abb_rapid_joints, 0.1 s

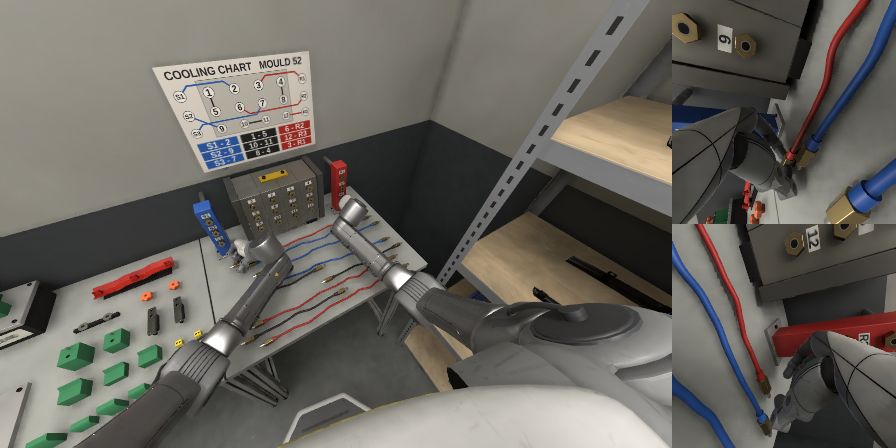R joints 29 14 -18 67 -20 -50 3, 777 -331 37, 25 -59 -76, 94 33 6, 14, tips 16 29 122, 18 73 123, 7 47 80, -11 44 71. L joints 32 2 -37 60 -33 -86 43, 679 177 9, -9 64 -77, -98 -19 -5, 2, tips 17 -37 122, 19 -63 124, 7 -48 70, -11 -46 62. Torso joints 871. Base. Camera 131 -27 710, 65 -22 -73, -32 -95 0
T_ROB_R: MoveAbsJ [28.9,14.0,-18.0,66.5,-19.6,-49.7,2.8], vmax, fine, tool0;
T_ROB_R: g_MoveTo 14.1;
T_ROB_R: Set_thumb [16.2,29.3,122.0];
T_ROB_R: Set_index [17.6,72.5,123.3];
T_ROB_R: Set_middle [7.0,46.7,79.9];
T_ROB_R: Set_ring [-10.8,43.6,71.4];
T_ROB_L: MoveAbsJ [32.4,1.9,-37.0,60.0,-33.1,-85.9,43.2], vmax, fine, tool0;
T_ROB_L: g_MoveTo 2.5;
T_ROB_L: Set_thumb [17.4,-36.9,122.0];
T_ROB_L: Set_index [19.0,-62.9,123.5];
T_ROB_L: Set_middle [7.1,-48.4,70.2];
T_ROB_L: Set_ring [-10.6,-46.0,62.1];
Set_torso [870.8];
Set_base [0.0,0.0,0.0];

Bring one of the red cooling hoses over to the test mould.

T_ROB_R: MoveAbsJ [29.0,13.9,-18.0,66.4,-19.6,-49.7,2.8], vmax, fine, tool0;
T_ROB_R: g_MoveTo 14.3;
T_ROB_R: Set_thumb [16.0,29.3,121.9];
T_ROB_R: Set_index [17.5,72.2,123.3];
T_ROB_R: Set_middle [6.9,47.2,80.1];
T_ROB_R: Set_ring [-10.8,43.3,71.2];
T_ROB_L: MoveAbsJ [32.2,2.1,-37.0,59.7,-32.9,-85.6,43.3], vmax, fine, tool0;
T_ROB_L: g_MoveTo 0.0;
T_ROB_L: Set_thumb [18.7,-43.6,120.1];
T_ROB_L: Set_index [20.0,-56.8,121.3];
T_ROB_L: Set_middle [7.1,-48.4,70.1];
T_ROB_L: Set_ring [-10.6,-46.1,62.0];
Set_base [0.1,0.0,0.0];
